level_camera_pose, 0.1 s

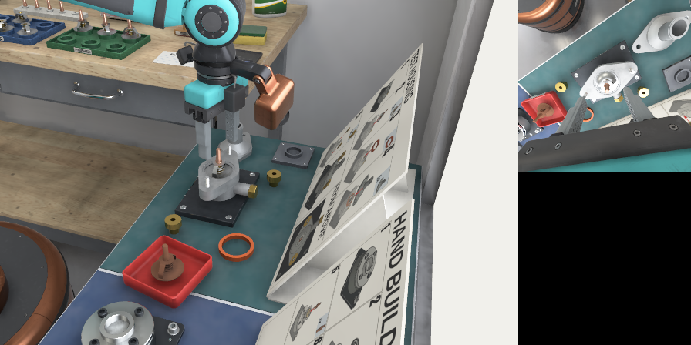R -58 446 723, 0 100 0, 56 0 83, 64. Camera 569, 1 57 82, 100 -3 0
R485612431500600500556500583064

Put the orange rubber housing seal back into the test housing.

R489611417500600500547500588072
